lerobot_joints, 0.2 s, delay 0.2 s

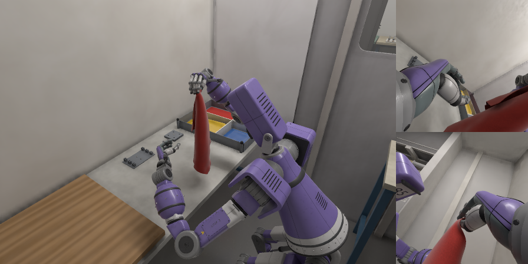R joints 126 16 -32 56 143 -83 -38, 495 -5 1322, -36 80 -49, -10 49 87, 0, tips 15 43 123, 21 54 125, 4 50 125, -13 48 121. L joints 67 51 -19 111 104 -33 56, 557 117 1078, 0 -100 3, -100 0 0, 35, tips 15 -22 125, 21 -72 126, 4 -72 125, -12 -73 122. Torso joints 324. Base. Camera -150 844 1760, 52 -68 -52, -80 -60 -2
{"right_j1.pos": 126.0, "right_j2.pos": 16.4, "right_j3.pos": -32.0, "right_j4.pos": 55.6, "right_j5.pos": 143.0, "right_j6.pos": -83.0, "right_j7.pos": -37.9, "right_grip.pos": 0, "right_thumb_x.pos": 15.0, "right_thumb_y.pos": 42.5, "right_thumb_z.pos": 122.9, "right_index_x.pos": 21.0, "right_index_y.pos": 54.4, "right_index_z.pos": 124.7, "right_middle_x.pos": 4.1, "right_middle_y.pos": 49.8, "right_middle_z.pos": 125.5, "right_ring_x.pos": -12.6, "right_ring_y.pos": 47.6, "right_ring_z.pos": 121.4, "left_j1.pos": 66.6, "left_j2.pos": 50.8, "left_j3.pos": -19.4, "left_j4.pos": 110.8, "left_j5.pos": 104.5, "left_j6.pos": -33.2, "left_j7.pos": 56.1, "left_grip.pos": 37, "left_thumb_x.pos": 15.4, "left_thumb_y.pos": -21.6, "left_thumb_z.pos": 124.7, "left_index_x.pos": 20.7, "left_index_y.pos": -71.7, "left_index_z.pos": 125.6, "left_middle_x.pos": 4.1, "left_middle_y.pos": -72.3, "left_middle_z.pos": 125.0, "left_ring_x.pos": -12.5, "left_ring_y.pos": -72.9, "left_ring_z.pos": 121.9, "t1.pos": 324.3, "forward.pos": 0.0, "left.pos": 0.0, "turn_left.pos": 0.0}

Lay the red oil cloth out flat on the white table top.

{"right_j1.pos": 126.0, "right_j2.pos": 16.3, "right_j3.pos": -32.0, "right_j4.pos": 55.6, "right_j5.pos": 143.0, "right_j6.pos": -83.0, "right_j7.pos": -38.0, "right_grip.pos": 0, "right_thumb_x.pos": 17.4, "right_thumb_y.pos": 57.7, "right_thumb_z.pos": 116.6, "right_index_x.pos": 20.2, "right_index_y.pos": 44.9, "right_index_z.pos": 120.8, "right_middle_x.pos": 4.8, "right_middle_y.pos": 45.0, "right_middle_z.pos": 122.7, "right_ring_x.pos": -12.6, "right_ring_y.pos": 47.6, "right_ring_z.pos": 121.4, "left_j1.pos": 69.7, "left_j2.pos": 54.9, "left_j3.pos": -25.3, "left_j4.pos": 118.5, "left_j5.pos": 85.9, "left_j6.pos": -25.7, "left_j7.pos": 78.1, "left_grip.pos": 37, "left_thumb_x.pos": 15.2, "left_thumb_y.pos": -21.4, "left_thumb_z.pos": 124.6, "left_index_x.pos": 20.7, "left_index_y.pos": -71.6, "left_index_z.pos": 125.6, "left_middle_x.pos": 4.0, "left_middle_y.pos": -72.7, "left_middle_z.pos": 125.1, "left_ring_x.pos": -12.5, "left_ring_y.pos": -72.8, "left_ring_z.pos": 121.9, "t1.pos": 324.3, "forward.pos": 0.0, "left.pos": 0.1, "turn_left.pos": 0.0}
